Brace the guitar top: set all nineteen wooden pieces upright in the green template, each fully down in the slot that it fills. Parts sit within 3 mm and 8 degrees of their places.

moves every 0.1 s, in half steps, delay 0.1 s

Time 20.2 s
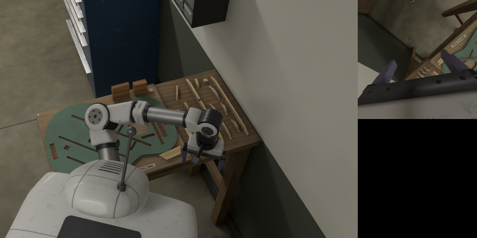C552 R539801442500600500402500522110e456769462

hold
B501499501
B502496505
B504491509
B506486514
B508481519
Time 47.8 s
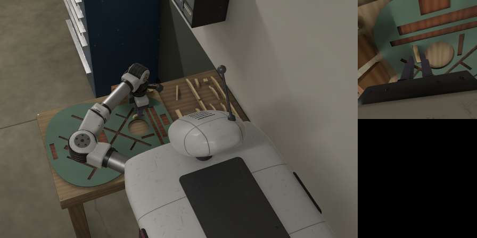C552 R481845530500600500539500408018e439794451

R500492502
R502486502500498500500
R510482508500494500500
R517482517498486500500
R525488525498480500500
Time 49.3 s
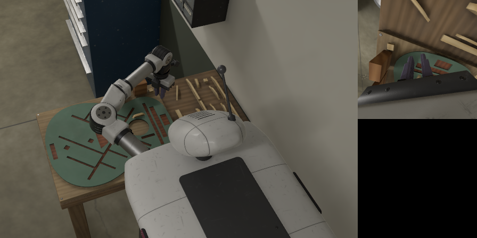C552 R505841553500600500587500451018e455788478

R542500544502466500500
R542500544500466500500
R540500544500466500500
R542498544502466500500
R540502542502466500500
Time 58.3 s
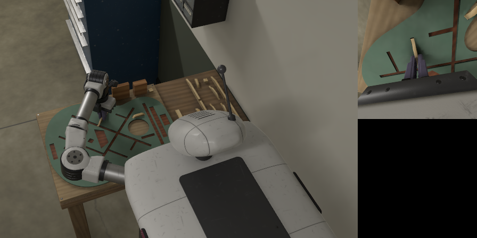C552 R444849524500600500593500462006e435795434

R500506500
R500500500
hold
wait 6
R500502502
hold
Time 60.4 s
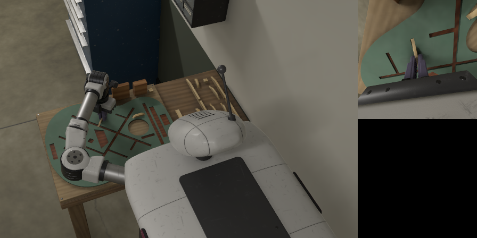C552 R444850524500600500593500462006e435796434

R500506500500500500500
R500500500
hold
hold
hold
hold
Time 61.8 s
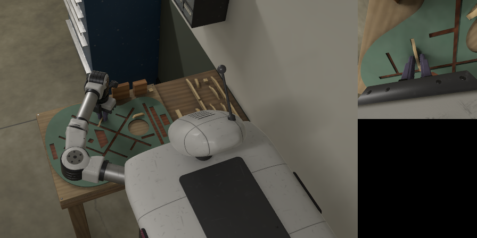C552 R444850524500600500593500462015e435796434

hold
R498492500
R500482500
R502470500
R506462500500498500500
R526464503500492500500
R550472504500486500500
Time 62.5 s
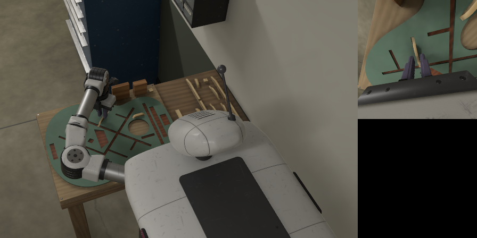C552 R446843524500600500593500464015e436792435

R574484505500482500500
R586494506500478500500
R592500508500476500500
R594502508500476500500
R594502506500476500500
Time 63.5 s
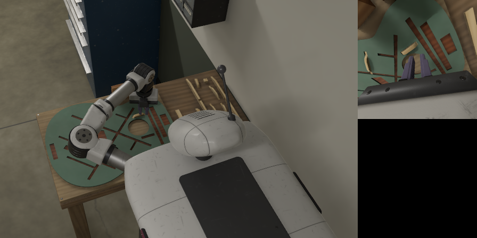C552 R494841526499600500600501507015e442783453

R592500498500480498500
R592500496500480500500e526490551
R592500494500480500500
R590500494500480498500
R590500492500480498500
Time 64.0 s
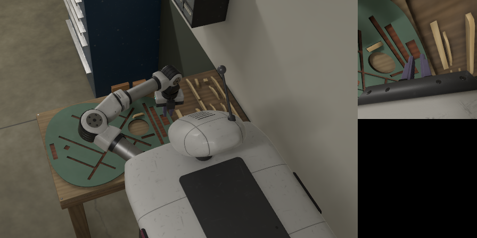C552 R517841525499600500597501524015e450779466

R590502494500480500500
R576512495500484500500
R558524494500488500500
R532534495
R514536501500498498500
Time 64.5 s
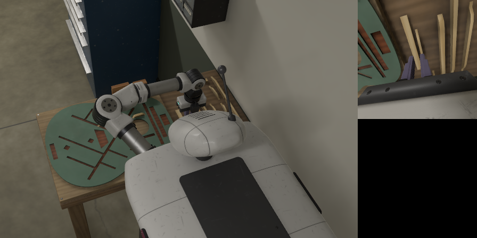C552 R537845523499600500592501538015e459777478

R504528502
R500516500
R500508500
hold
R500500500
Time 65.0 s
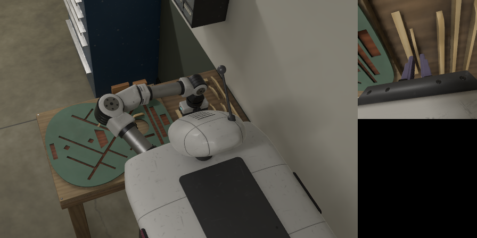C552 R537850523500600500592500538015e459779479

hold
hold
R500504500
R500508500500498500500
R500510500
R500510500
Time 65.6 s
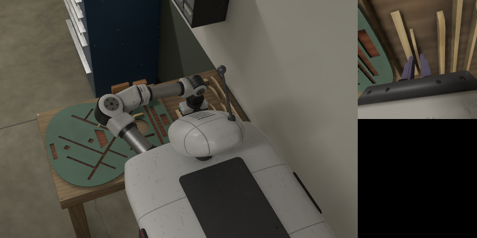C552 R537851523500600500592500539015e459779479

R500510500
R500510500
R500510502
R500510502
R500510500
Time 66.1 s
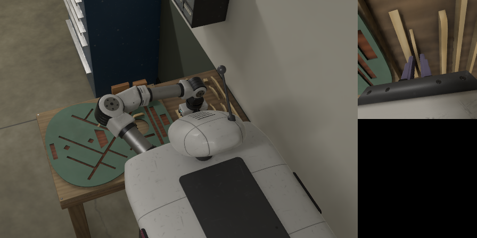C552 R537854524500600500592500539015e459780480

R500508498
R500506500
hold
hold
R500502500500500500485
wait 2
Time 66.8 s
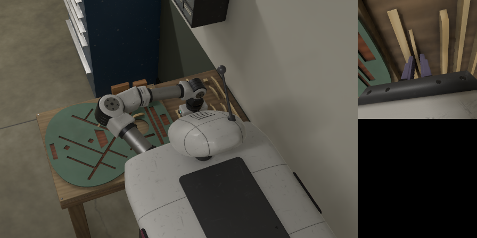C552 R537855524500600500592500539015e459781480

hold
hold
hold
hold
hold
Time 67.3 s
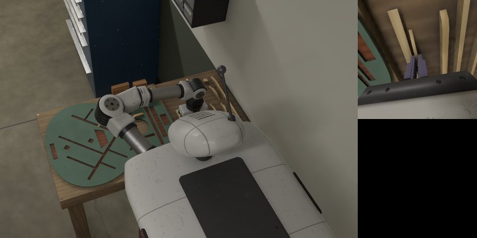C552 R537855524500600500592500539006e459781480

R500494500
R500486500
R500472500
R500462500
R494450498
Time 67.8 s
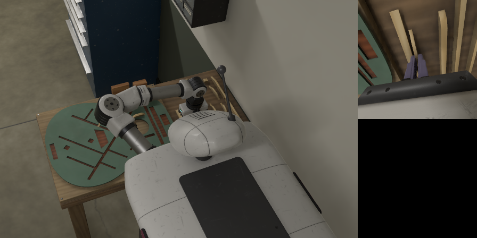C552 R537850524500600500592500539006e459778479

R484444491500498500500
R459454478500490500500e470490457
R435472465498486500500e448526444
R422490461498484500500e441536429
R416500458500482500500e447520418
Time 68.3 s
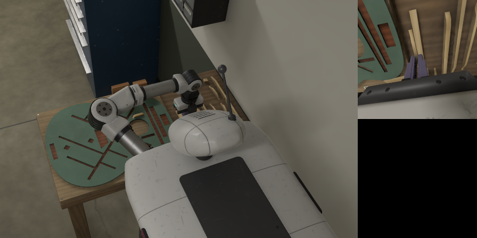C552 R525840517500600500588500547006e449780466

R416500456500482502500e456508410
R418500456500484502500
R418502456498484500500
R418500456498482500500
R418500456500482500500
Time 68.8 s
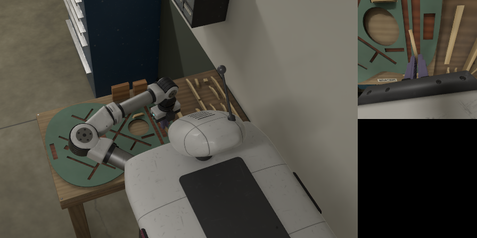C552 R504840507500600500580500560006e439782440

R418500456500482500500
R418500456500482500500
R418498456498482502500e500496406
R418498456498484502500e506494410
R418500456500482500500
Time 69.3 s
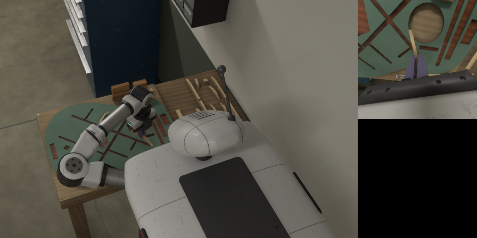C552 R482840496500600500569500572006e437783414

R418502456500482500500
R418502456500482502500
R418500456500482502500
R416500456500482500500
R418500458498484500500
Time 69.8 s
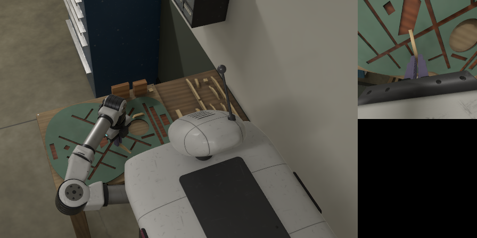C552 R459840484500600501556500583006e441786393

R418500458498484500500
R420500459500482502500
R422500461500482502500
R429502465500486500500e511514472
R441508469500488500500
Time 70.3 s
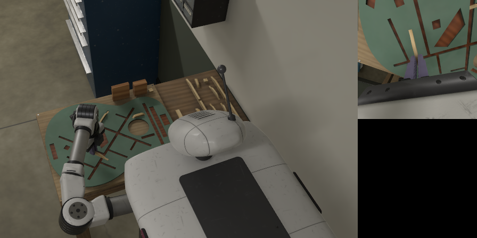C552 R437840474500600500542500591006e445789383

R461520480500492502500
R478530489500496502500
R490528496
R498520500
R502512502
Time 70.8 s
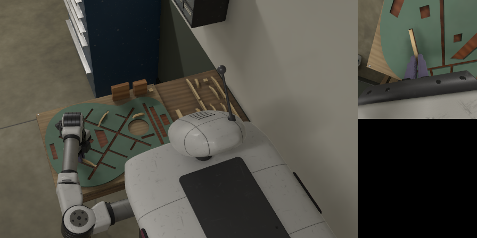C552 R430846470500600500538500593006e445792380

R500506500
R500504500
R500504500
R500506500
hold
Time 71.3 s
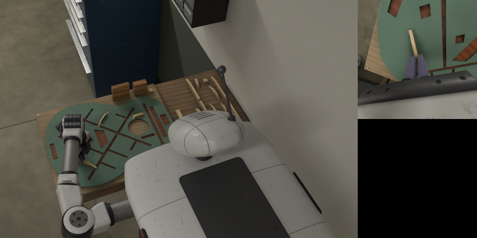C552 R430848470500600500538500593006e445793380

R500502500
hold
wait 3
R500502498
hold
R500502500
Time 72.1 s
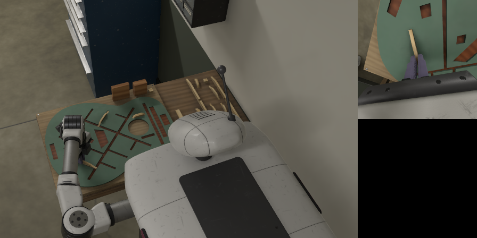C552 R430848470500600500538500593006e445793380

R500502500
R500504500
R500504500
hold
R500502500
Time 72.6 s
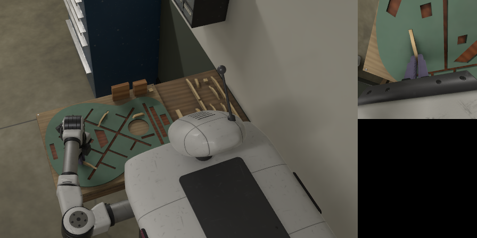C552 R430849470500600500538500593006e445794380

R500504500
R500504500
R500504500
hold
R500502500
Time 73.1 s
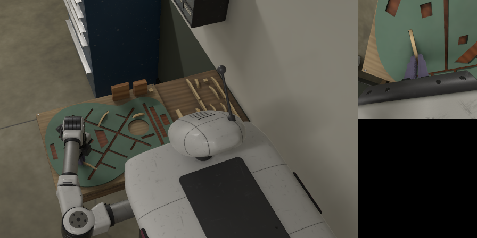C552 R430850470500600500538500593006e445794380

R500504500
hold
R500500500
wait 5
R500500500500500500515
R500500500500498500509
hold
R500500500500500500500
hold
hold
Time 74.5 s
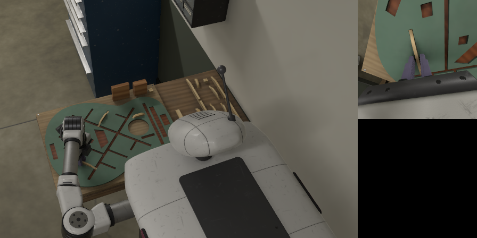C552 R430850470500600500537500593015e445794380

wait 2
R500492500
R500484502
R502472502
R508464502500502500500
R528466505500506500500
R552474512500510500500
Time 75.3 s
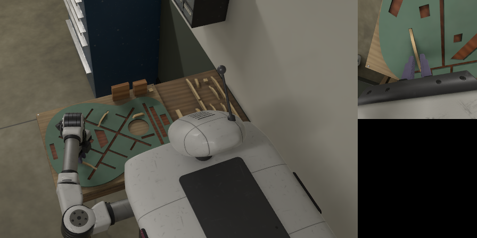C552 R432842470500600500539500592015e446790381

R571486517500512500500
R583496522500514500500
R587500522500516500500
R587500522500518498500
R587500522500518498500
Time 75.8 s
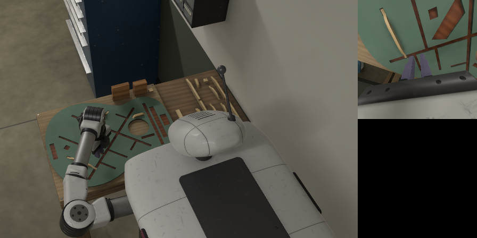C552 R454841475499600500552500586015e444787385

R589500522500516498500
R591500520500516500500e482492545
R589502520500516500500e482492553
R589502522500516498500
R587500522500516498500
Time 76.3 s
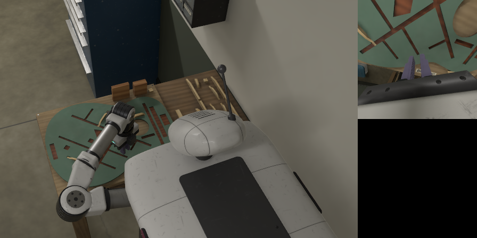C552 R478841481499600500564500577015e440784398

R587498522500516500500
R589500520500518500500
R589500520500518498500
R587500522500516498500
R587500522500516498500
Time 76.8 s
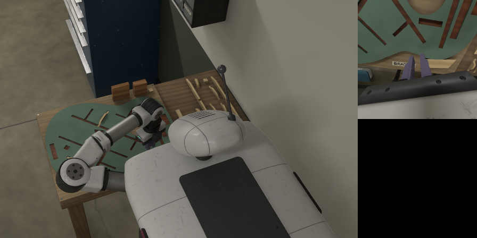C552 R500841485499600500574500567015e439777421

R589500524500516498500e511488609
R589500524500516500500e511516621
R589500522500516500500e521516623
R587500522500516498500e533496614
R587500522500516498500e544482604
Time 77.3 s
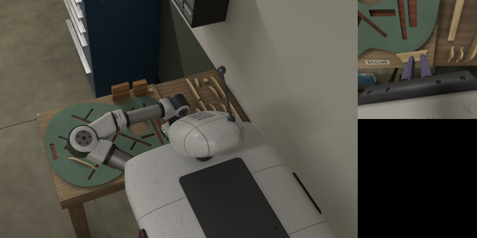C552 R524841491499600500584501555015e444776453

R585500520502518500500e548504606
R583502520502518500500e550524606
R571514517500514498500e546522586
R554528512500508498500e539512562
R530536507500504500500e523512535
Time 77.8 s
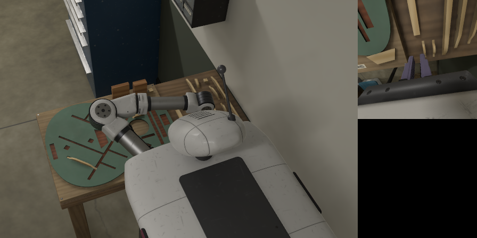C552 R546844496500600500591500542015e457779477

R510536502e509514516
R502528500e500512506
R500516500
R500508500
hold
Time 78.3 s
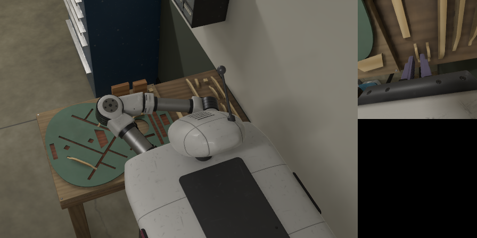C552 R548850496500600500591500541015e459781480

hold
hold
R500502500
R500506500500502500500
R500510500
R500510500
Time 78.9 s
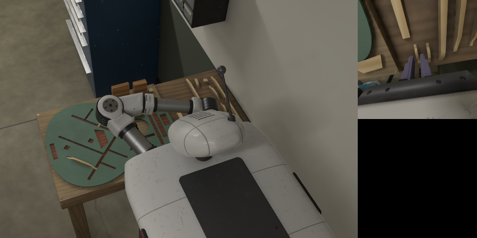C552 R548851496500600500591500541015e459781480

R500510500
R500510500
R500510500
R500510500
R500510500
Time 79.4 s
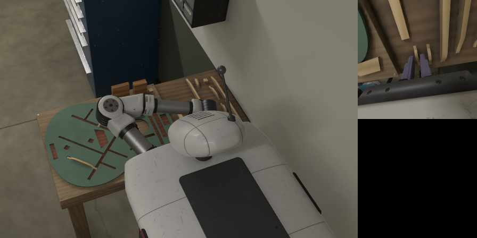C552 R548854496500600500591500541015e459783481

R500510500
R500508500
hold
hold
R500500500500500500485
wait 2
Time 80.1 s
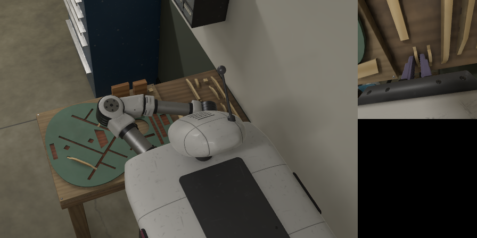C552 R548856496500600500591500541015e459783481

hold
hold
hold
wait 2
R500492498
R500484498
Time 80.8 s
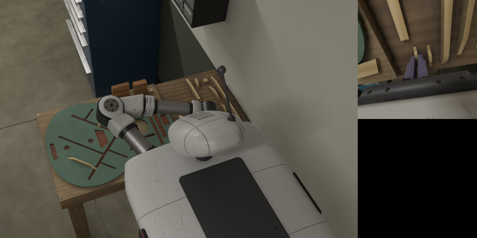C552 R548855496500600500591500541006e459783481

R500472500
R498462500
R494450500500502500500
R484444499500506500500
R456456498500514500500
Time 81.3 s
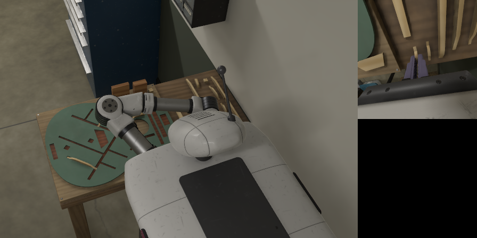C552 R547845496500600501592500539006e457778477

R430472497498524500500
R412486494498530500500e437540421
R406496494500530500500
R406502494500530500500
R406502494500532502500
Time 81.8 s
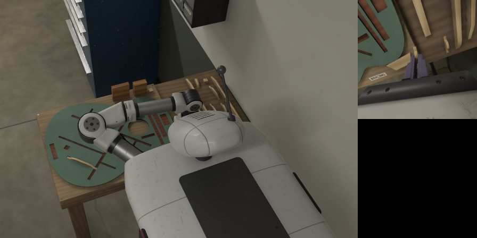C552 R524840495501600500599499514006e442788455

R406502494500532502500
R406500496500532502500
R408500496500532502500e480520411
R408500494500532500500e488502407
R408500494500530500500e494502414
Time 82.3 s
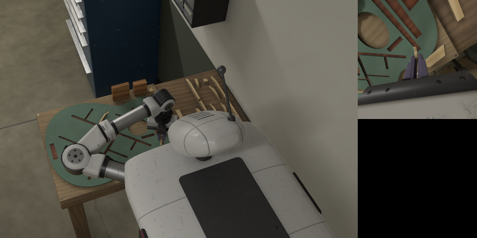C552 R501840494500600500599500487006e435795430

R410500496500530502500e499488422
R420504497500528502500e503490436
R436510495500522502500
R460522496500514500500
R480532499500508500500
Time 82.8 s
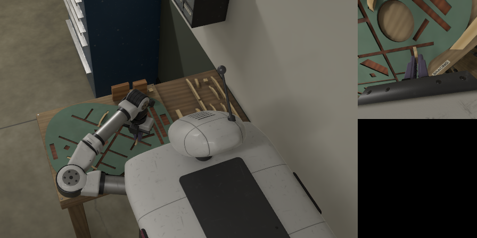C552 R480843492500600500593500463006e435796415

R494528502
R500520500
R500512500
hold
R500504500
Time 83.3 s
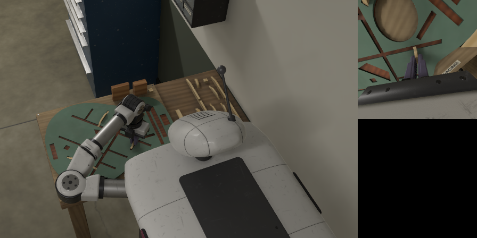C552 R479847493500600500592500462006e434799415

R500504500
R500506500
hold
R500502500
hold
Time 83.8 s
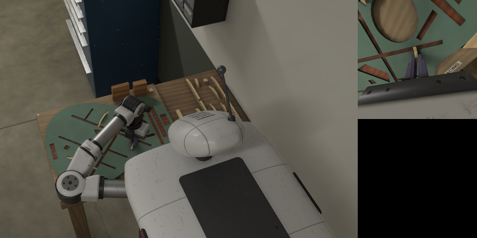C552 R479849493500600500592500462006e434799415

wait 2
R498500500
R498502500
hold
R500502500
R500504500
